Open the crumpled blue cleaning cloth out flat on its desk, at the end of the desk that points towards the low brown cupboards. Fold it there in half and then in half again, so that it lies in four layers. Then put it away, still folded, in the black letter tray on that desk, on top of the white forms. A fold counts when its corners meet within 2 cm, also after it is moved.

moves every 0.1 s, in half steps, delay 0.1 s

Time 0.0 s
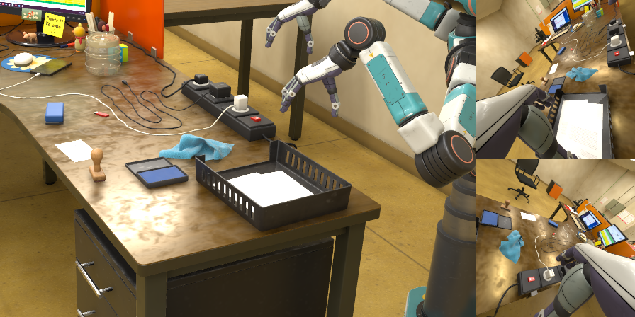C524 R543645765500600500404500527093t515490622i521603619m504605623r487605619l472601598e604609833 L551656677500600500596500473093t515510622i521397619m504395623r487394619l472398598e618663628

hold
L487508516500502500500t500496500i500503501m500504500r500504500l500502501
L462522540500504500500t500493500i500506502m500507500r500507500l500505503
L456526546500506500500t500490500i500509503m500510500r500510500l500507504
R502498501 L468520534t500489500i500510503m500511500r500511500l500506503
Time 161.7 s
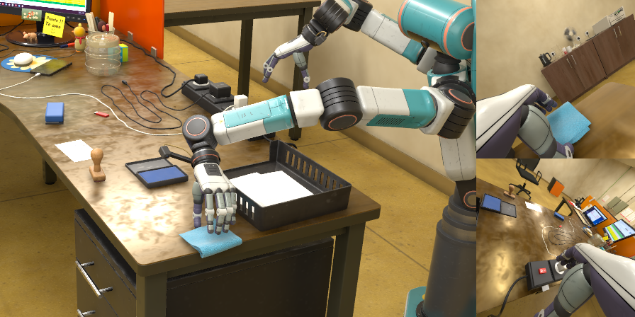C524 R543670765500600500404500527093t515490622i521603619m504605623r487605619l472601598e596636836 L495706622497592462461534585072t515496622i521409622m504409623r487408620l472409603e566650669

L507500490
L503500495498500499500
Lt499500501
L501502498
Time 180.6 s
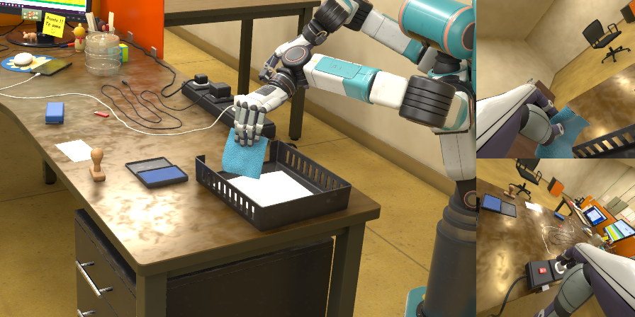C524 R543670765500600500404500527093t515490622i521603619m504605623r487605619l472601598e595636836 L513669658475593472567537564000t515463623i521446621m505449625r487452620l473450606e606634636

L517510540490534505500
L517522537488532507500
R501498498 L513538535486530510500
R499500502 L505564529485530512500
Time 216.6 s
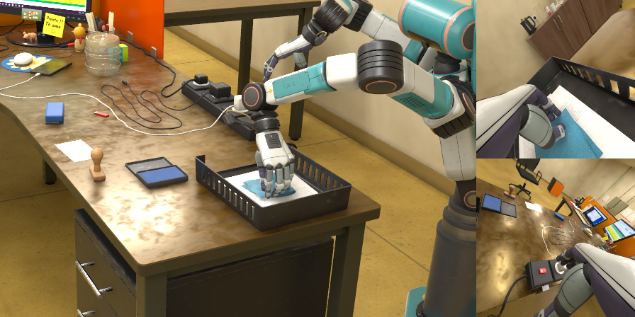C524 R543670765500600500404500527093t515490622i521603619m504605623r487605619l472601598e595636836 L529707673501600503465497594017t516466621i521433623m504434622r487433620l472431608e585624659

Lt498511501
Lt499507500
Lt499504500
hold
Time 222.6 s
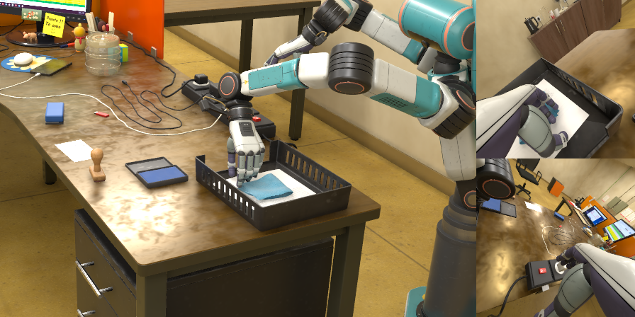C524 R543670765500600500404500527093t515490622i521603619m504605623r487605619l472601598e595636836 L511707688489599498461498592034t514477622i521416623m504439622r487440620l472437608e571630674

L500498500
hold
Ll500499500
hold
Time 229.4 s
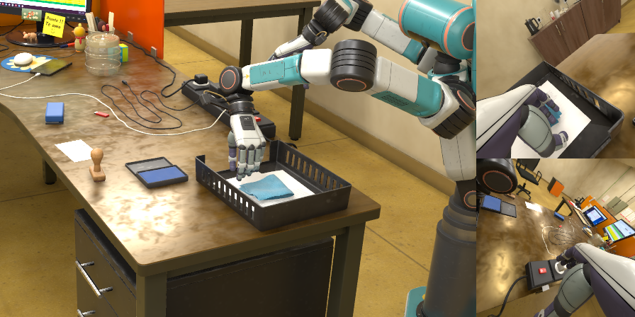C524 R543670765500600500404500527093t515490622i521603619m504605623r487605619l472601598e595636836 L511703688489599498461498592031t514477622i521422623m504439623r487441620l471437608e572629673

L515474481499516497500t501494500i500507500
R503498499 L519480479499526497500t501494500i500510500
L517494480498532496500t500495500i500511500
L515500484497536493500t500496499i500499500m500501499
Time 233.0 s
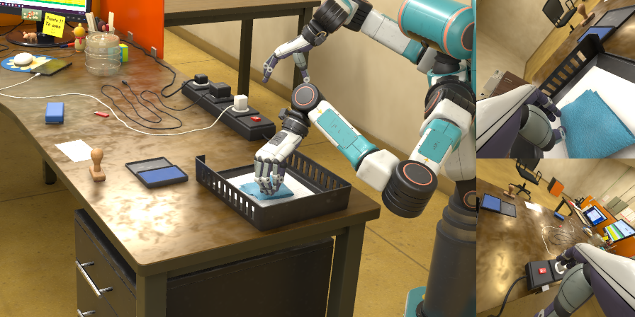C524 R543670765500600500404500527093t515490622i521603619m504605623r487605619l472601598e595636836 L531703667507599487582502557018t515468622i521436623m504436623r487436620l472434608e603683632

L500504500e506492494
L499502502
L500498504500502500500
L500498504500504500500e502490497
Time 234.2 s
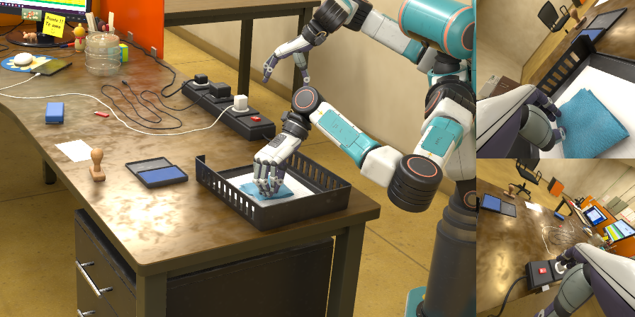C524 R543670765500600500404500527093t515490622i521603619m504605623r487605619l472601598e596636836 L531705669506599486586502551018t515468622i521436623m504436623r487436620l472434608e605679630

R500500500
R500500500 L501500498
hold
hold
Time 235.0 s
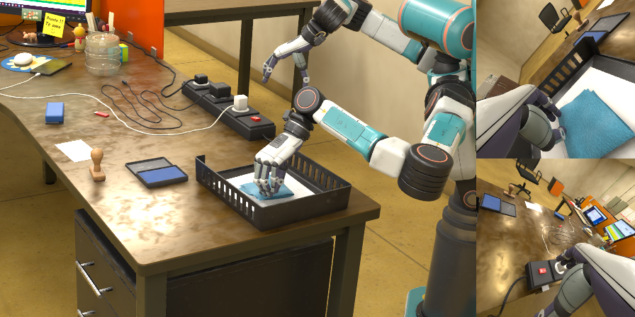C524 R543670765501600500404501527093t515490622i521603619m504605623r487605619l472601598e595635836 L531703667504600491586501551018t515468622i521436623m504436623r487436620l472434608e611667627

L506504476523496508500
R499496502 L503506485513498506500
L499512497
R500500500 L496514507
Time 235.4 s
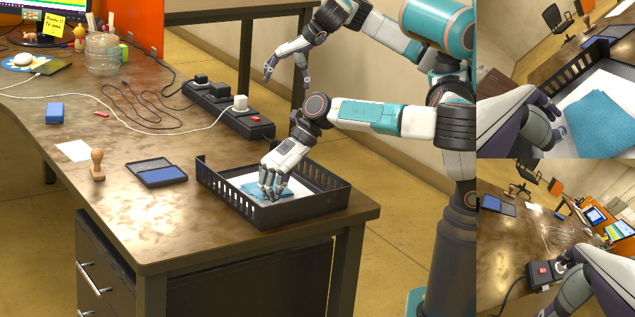C524 R543670765500600500404500527093t515490622i521603619m504605623r487605619l472601598e595636836 L532704663499600505585498552018t515468622i521436623m504436623r487436620l472434608e622644627

L495510511
L495504516
R501500498 L493500515
L493498515
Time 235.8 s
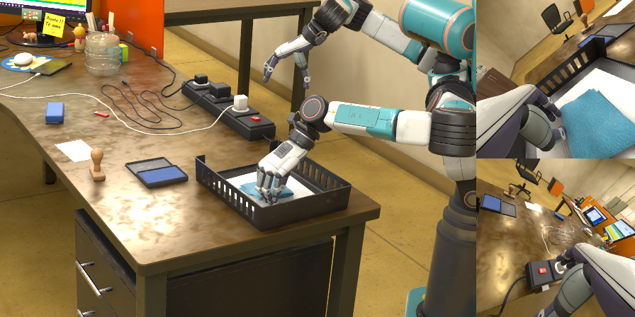C524 R543670765500600500404500527093t515490622i521603619m504605623r487605619l472601598e595636836 L531706665499600505585498552018t515468622i521436623m504436623r487436620l472434608e619648627

L493498515
L493500515
L492500516
L492498516
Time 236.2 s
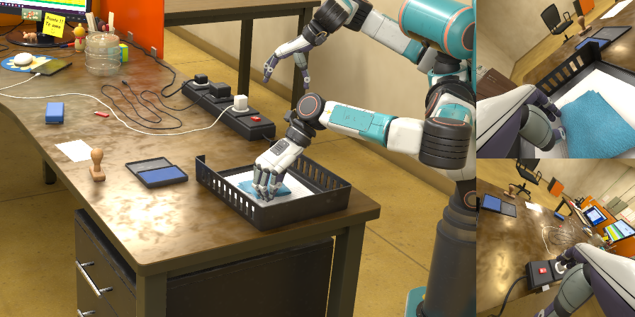C524 R543670765500600500404500527093t515490622i521603619m504605623r487605619l472601598e595636836 L529706669499600505585498552018t515468622i521436623m504436623r487436620l472434608e615657626

L493498515
hold
hold
hold
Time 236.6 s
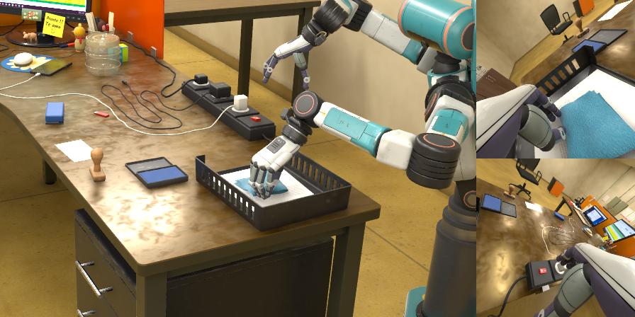C524 R543670765500600500404500527093t515490622i521603619m504605623r487605619l472601598e595636836 L527706671499600505585498552018t515468622i521436623m504436623r487436620l472434608e612664627

hold
R499500502 L500500500
R498498499
L500498500502500501500
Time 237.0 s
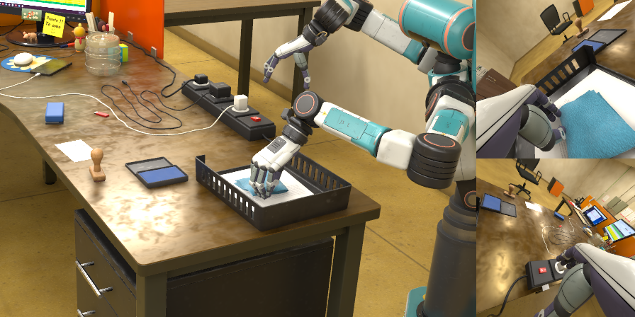C524 R544670765500600500404500527093t515490622i521603619m504605623r487605619l472601598e596636836 L528706671499600505585498552018t515468622i521436623m504436623r487436620l472434608e612664627

L500500500
hold
R503500502
R502500501
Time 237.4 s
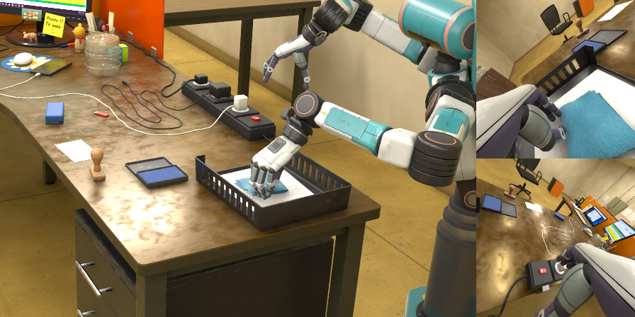C524 R543670765500600500404500527093t515490622i521603619m504605623r487605619l472601598e595636836 L528706671499600505585498552018t515468622i521436623m504436623r487436620l472434608e613662627

L502494501500498500500t500498500m500501500r500503500l500509499
L501482498500492500500t500495500i500503500m500504500r500505500l500511499
L499472497501484498500r500506500
L498476499503474495500t500495500i500504500m500504500r500506500
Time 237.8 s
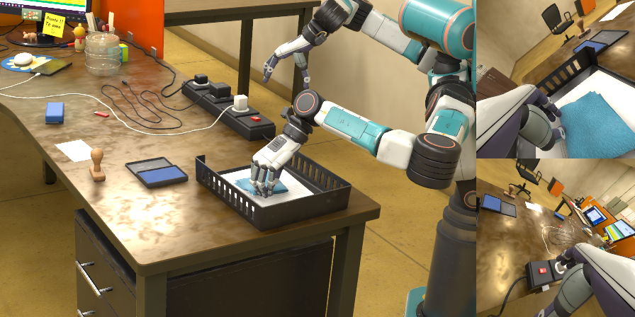C524 R543670765500600500404500527093t515490622i521603619m504605623r487605619l472601598e595636836 L528704671498600505583498556013t515466622i521437623m504438623r487439620l472443607e610670628

L498486503506468494500t500496500i500504499m500504500r500506500l500502500
L498492503508464495500t499496500i500504499m500504500r500506500l500503500e457534527
L499496502508464495500t499496500i500503499m500504500r500505500l500501500e471502515
L498498499509466497500t500495500i500499500m499504500e478494512
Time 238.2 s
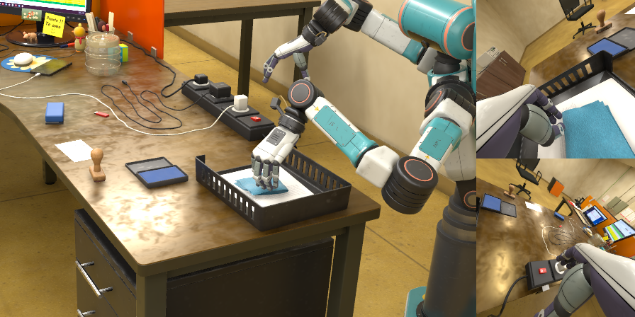C524 R543670765500600500404500527093t515490622i521603619m504605623r487605619l472601598e595636836 L527701671500600510569493572005t515461622i521441622m505442623r487445620l472446607e602681632

L497500501511466498500t500496500m499504501e483492508
L497500501511464498500m500504500e483494508
L497500501509464497500m500503500e484488506
L497500501509466497500i500499501e484476506
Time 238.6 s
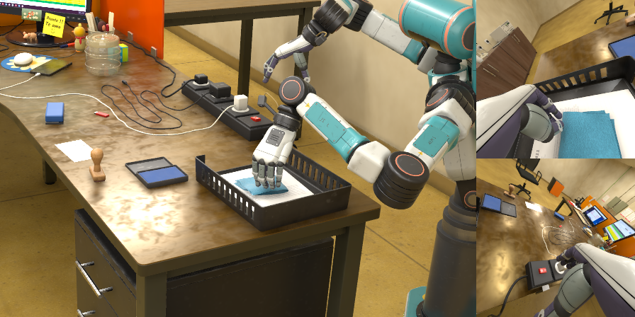C524 R543670765500600500404500527093t515490622i521603619m504605623r487605619l472601598e595636836 L526701672499598519545484588000t515456622i521440622m504447623r487448620l472446607e597678635

L499500502511466498500t500495498i500497501m500502499r500499500l500499500e488470504
L499500502511466498500t501488495i500502500m500504499e492472502
L497500501511464498500t502482491i499507498m501506497e491474503
L497500501511464498500e490478505
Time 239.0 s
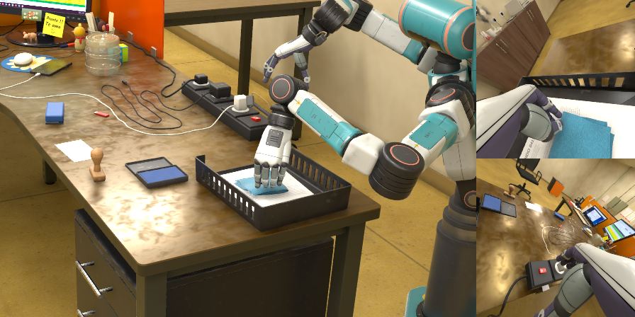C524 R543670765500600500404500527093t515490622i521603619m504605623r487605619l472601598e595636836 L526701672495597525520476595000t516451620i521440622m504449623r487448620l472446607e595672636

L499502502511466498500t500497499i500502500m500502499r500501500l500501500e493482503
L499502502511466498500t499502501i500499500m500501500e492484505
L497500501511466498500m500501500
L499500502512466496500m500501500e492488505
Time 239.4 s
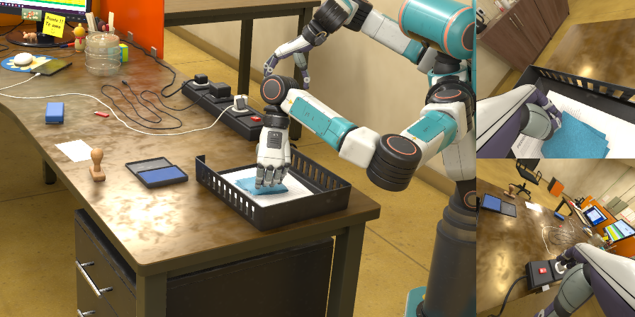C524 R543670765500600500404500527093t515490622i521603619m504605623r487605619l472601598e595636836 L525702673489594531493468594000t516451620i521438623m504450623r487448620l472446607e593669637

L498502503512466496500i500501500
L497500501511464498500
L499500502508468498500e495496504
L500500500506482499500
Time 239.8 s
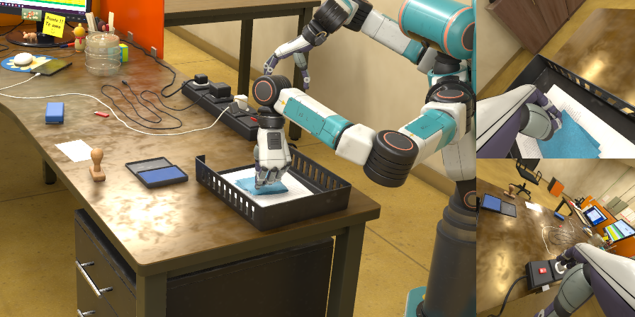C524 R543670765500600500404500527093t515490622i521603619m504605623r487605619l472601598e595636836 L524702673482592536468460586000t516451620i521439623m504450623r487448620l472446607e592668638

hold
hold
hold
hold
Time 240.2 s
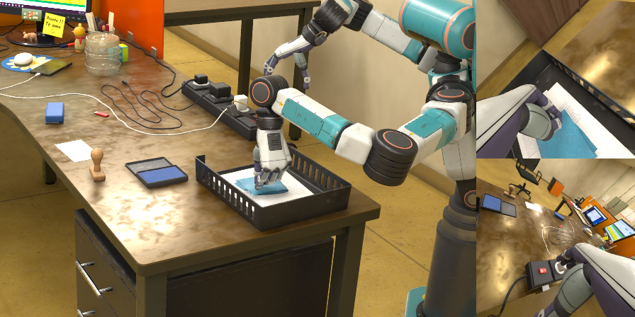C524 R543670765500600500404500527093t515490622i521603619m504605623r487605619l472601598e595636836 L524702673481591536464459584000t516451620i521439623m504450623r487448620l472446607e592668638

Lt500503500i500501500m501496501r501497500
hold
Lr501497500
Lt499502500m500496500r500497500
L502498501m499496500r500497500
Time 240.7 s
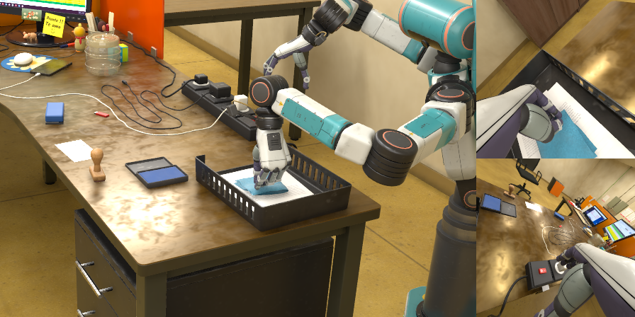C524 R543670765500600500404500527093t515490622i521603619m504605623r487605619l472601598e595636836 L524702673481591536464459584000t516453620i521439622m505446624r488445620l472446607e592668638

Lr500497500
Lm500496500r500497500
L499498502m500496500r499497500
L499498502r499497500
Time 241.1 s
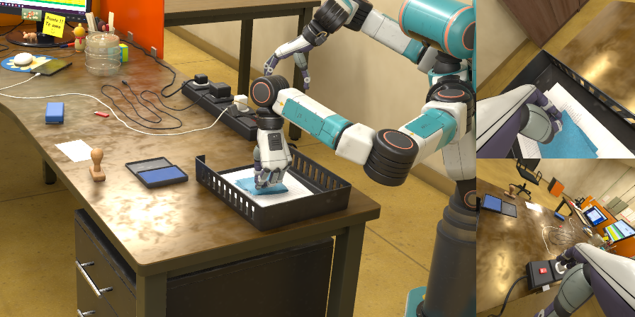C524 R543670765500600500404500527093t515490622i521603619m504605623r487605619l472601598e595636836 L524702673481591536464459584000t516454620i521439622m504442624r488442620l472446607e592668637

Lm500499499
Lr500499500
hold
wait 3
L504500498
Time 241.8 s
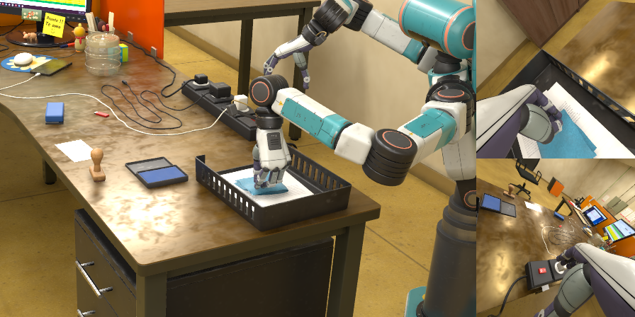C524 R543670765500600500404500527093t515490622i521603619m504605623r487605619l472601598e595636836 L524702674481591536464459584000t516454620i521439622m504440623r487439620l472446607e591668638

hold
hold
L501498498
hold
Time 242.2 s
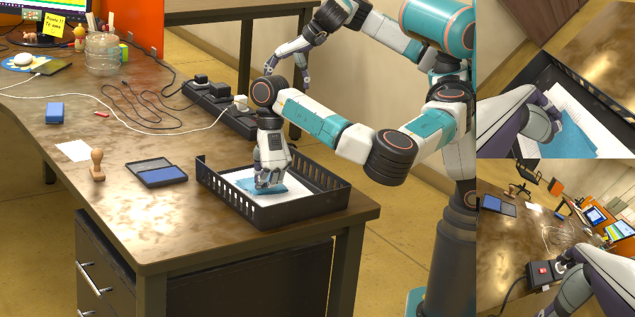C524 R543670765500600500404500527093t515490622i521603619m504605623r487605619l472601598e595636836 L524702673481591536464459584000t516454620i521439622m504440623r487439620l472446607e592668637

L499500502
L497506505499500497500
L497510505500500496500
L497512505
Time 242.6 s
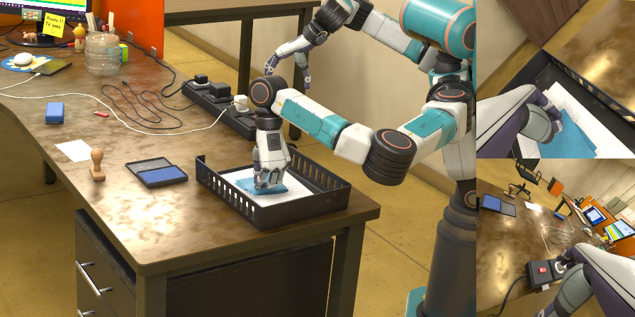C524 R544670765500600500404500527093t515490622i521603619m504605623r487605619l472601598e596636836 L524703674482591536464460584000t516454620i521439622m504440623r487439620l472446607e591668638

L499510502
L500510500
L500508500
L502502501
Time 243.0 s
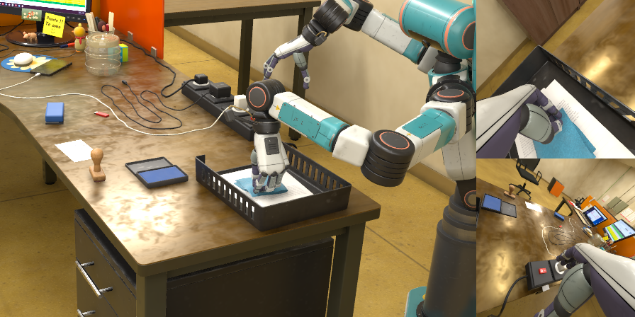C524 R543670765500600500404500527093t515490622i521603619m504605623r487605619l472601598e595636836 L523706674483591537463460584000t516454620i521439622m504440623r487439620l472446607e591669638

L501498503496500500500
R502498501 L498500506487502494500e482480512
L497500508482502491500e476464518
L498498506479500491500e479460517
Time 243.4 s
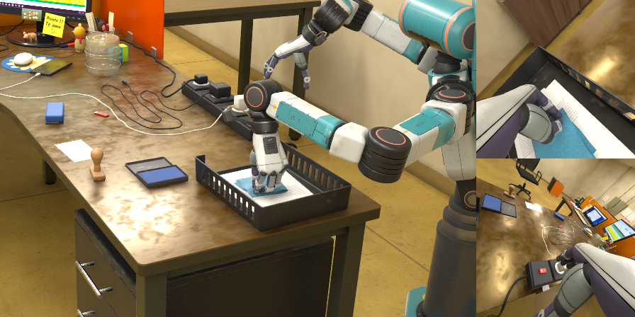C524 R543670765500600500404500527093t515490622i521603619m504605623r487605619l472601598e595636836 L523706675486594531463466586000t516454620i521440622m504440623r487439620l472446607e589667640

L500500504479500491500e476456523
L500500504480500490500e478458524
L500500504485500493500e483468520
L500500500
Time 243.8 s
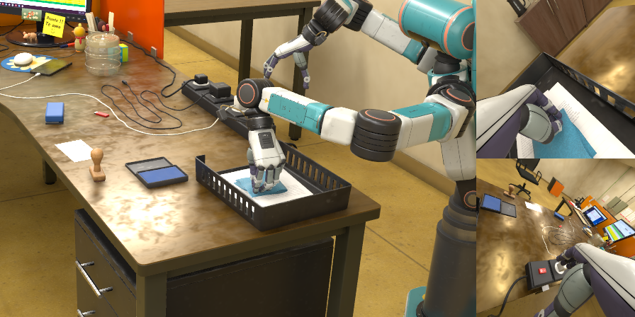C524 R543670765500600500404500527093t515490622i521603619m504605623r487605619l472601598e595636836 L523706676492598517461482590000t516454620i521439622m504440623r487439620l472446607e584658644

hold
hold
hold
hold
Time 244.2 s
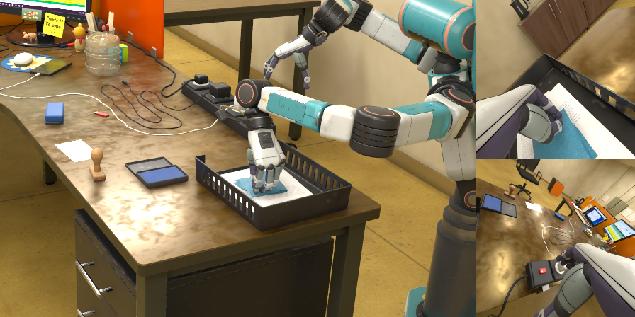C524 R543670765500600500404500527093t515490622i521603619m504605623r487605619l472601598e595636836 L523706675493599515461483591000t516454620i521439622m504440623r487439620l472446607e583656645

hold
hold
hold
L497498505
hold
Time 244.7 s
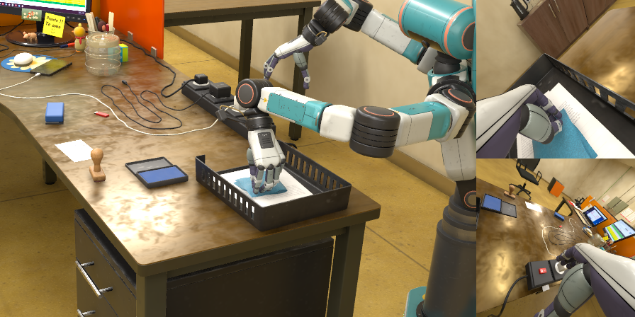C524 R543670765500600500404500527093t515490622i521603619m504605623r487605619l472601598e595636836 L523706675493599515461483591000t516454620i521439622m504440623r487439620l472446607e583656645

hold
L501500498500498500500
hold
hold
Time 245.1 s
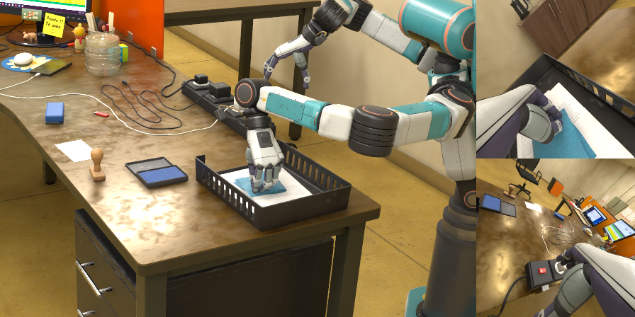C524 R543670765500600500404500527093t515490622i521603619m504605623r487605619l472601598e595636836 L522706676493599515461483590000t516454620i521439622m504440623r487439620l472446607e582656646

L502498501
L501500503497500498500
L498502503490502493500e484480518
L498504503487502491500e482468524
L500500500492500495500
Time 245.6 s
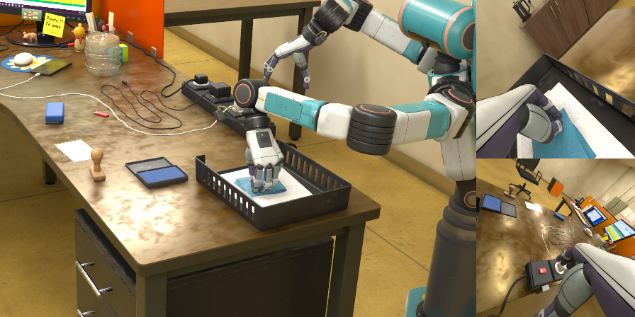C524 R543670765500600500404500527093t515490622i521603619m504605623r487605619l472601598e595636836 L522707676496599510461489591000t516454620i521440622m504440622r487439620l472446607e580653649

L503498499
hold
hold
hold
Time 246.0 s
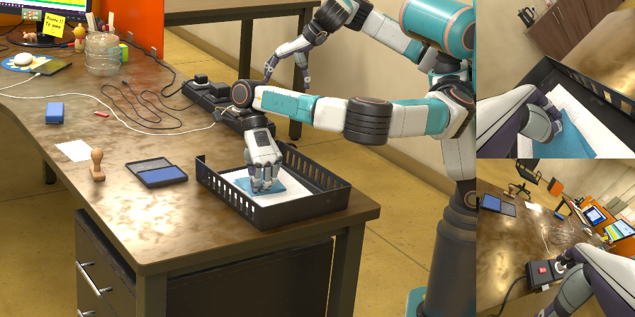C524 R543670765500600500404500527093t515490622i521603619m504605623r487605619l472601598e596636836 L522707676498600508461492592000t516454620i521440622m504440622r487439620l472446607e580652650

hold
hold
L501500498
L502500497
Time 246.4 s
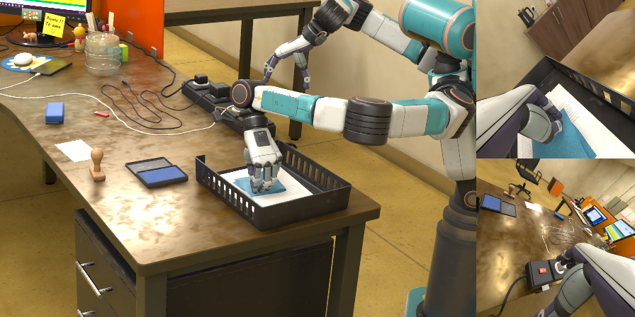C524 R543670765500600500404500527093t515490622i521603619m504605623r487605619l472601598e595636836 L522707676498600508461491591000t516454620i521440622m504440622r487439620l472446607e580652650

L502500497
hold
hold
Lt499507502
Lt499510501
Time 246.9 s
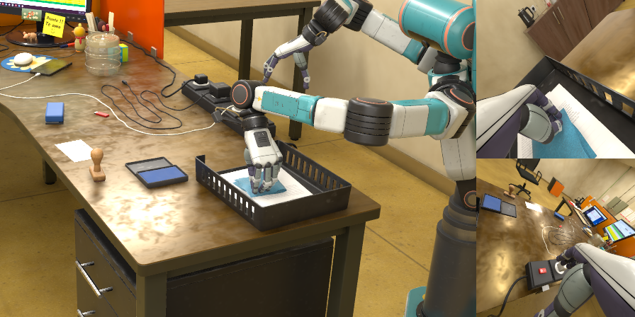C524 R543670765500600500404500527093t515490622i521603619m504605623r487605619l472601598e595636836 L522707676497600508460491591000t516454620i521440622m504440622r487439620l472446607e580652649

Lt499510501
Lt499510501
Lt498512501
Lt498512501
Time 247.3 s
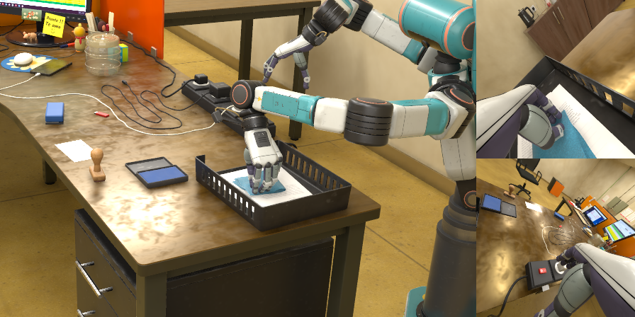C524 R543670765500600500404500527093t515490622i521603619m504605623r487605619l472601598e595636836 L522707676498600508460491591009t514464621i521440622m504440622r487439620l472446607e580652649

hold
hold
hold
hold
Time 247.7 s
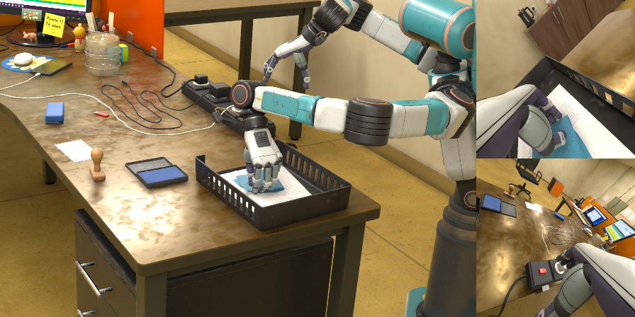C524 R543670765500600500404500527093t515490622i521603619m504605623r487605619l472601598e595636836 L522707676497600508460491591020t513475622i521440622m504440623r487439620l472446607e580652649

hold
hold
L503498499
L502498501
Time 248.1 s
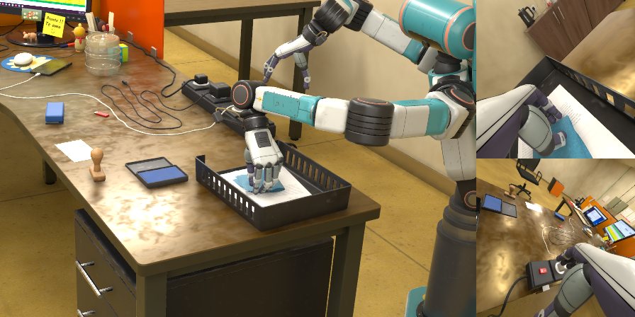C524 R543670765500600500404500527093t515490622i521603619m504605623r487605619l472601598e595636836 L523707675497600508460491591021t512476622i521440622m504440623r487439620l472446607e580652649

L501498503
hold
hold
hold
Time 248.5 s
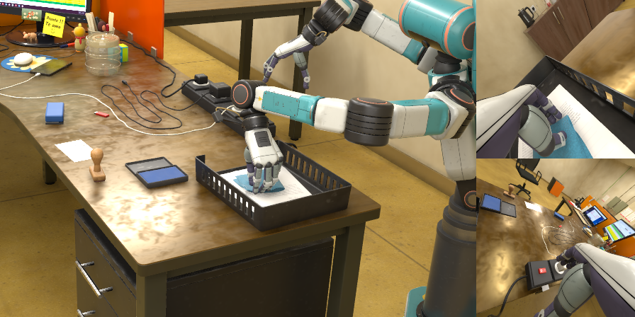C524 R543670765500600500404500527093t515490622i521603619m504605623r487605619l472601598e595636836 L522707676497600508461491591021t512476622i521440622m504440623r487439620l472446607e580652649

L501482503e498488503
Re502498501 L497470508e498474511
L489476521498504499500e489472521
L481490533497506498500e478476534
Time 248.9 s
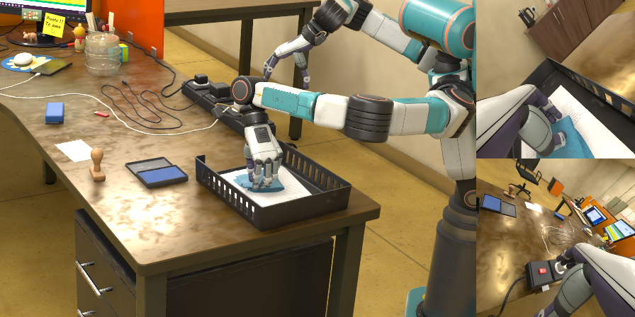C524 R543670765500600500404500527093t515490622i521603619m504605623r487605619l472601598e595635836 L522704677497600508460491591021t512476622i521440622m504440623r487439620l472446607e580649650

L478496538496506500500e474476540
L479496539496506500500e475484539
L482496531497506501500e480490530
hold
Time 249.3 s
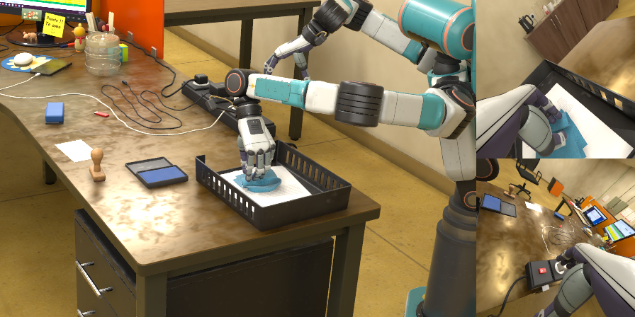C524 R543670765500600500404500527093t515490622i521603619m504605623r487605619l472601598e595636836 L518703684499600505465495593021t512476622i521440622m504440623r487439620l472446607e574645658

hold
hold
L502498497
L505498496500498500500
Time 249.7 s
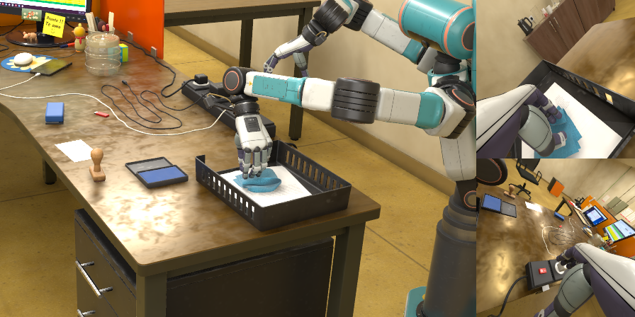C524 R543670765500600500404500527093t515490622i521603619m504605623r487605619l472601598e595635836 L516703686499600505466495594021t512476622i521440622m504440623r487439620l472446607e573644660

L498496511500500500500
L484498528497504501500
L479496536496506500500
L480496535497506501500
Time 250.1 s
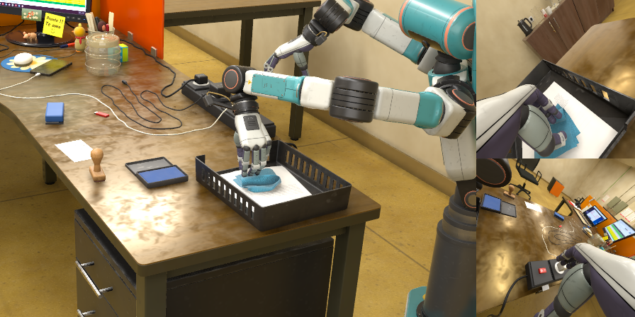C524 R543670765500600500404500527093t515490622i521603619m504605623r487605619l472601598e596635836 L515702690499600504468496594021t512476622i521440622m504440623r487439620l472446607e571644665

L489498521
L497498508500500500500
hold
hold
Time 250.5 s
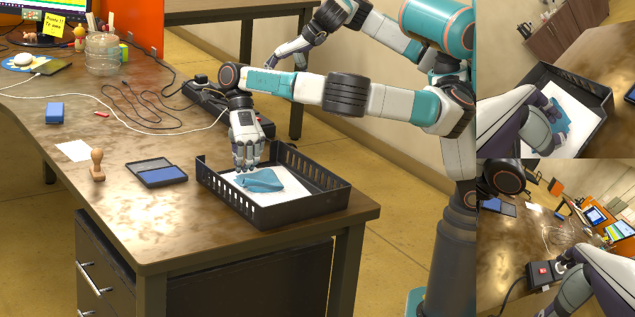C524 R543670765500600500404500527093t515490622i521603619m504605623r487605619l472601598e595635836 L512702694499600503469497595021t512476622i521440622m504440623r487439620l472446607e569644668

R502498501
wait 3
L500500500
L497500501
hold
L500498500
